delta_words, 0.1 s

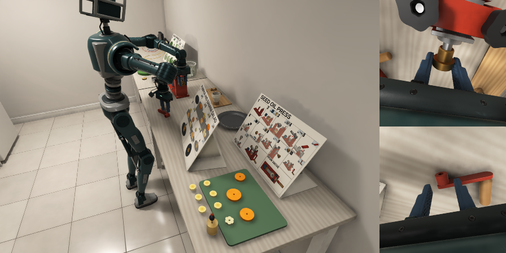R -193 725 1302, 0 100 0, -74 0 67, 40. L -82 658 1548, 0 100 -1, 95 0 30, 33. Base. Camera 785, -3 55 83, 100 5 0

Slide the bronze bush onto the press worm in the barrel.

L left 2 up 1 away 3 close 8 B500500500
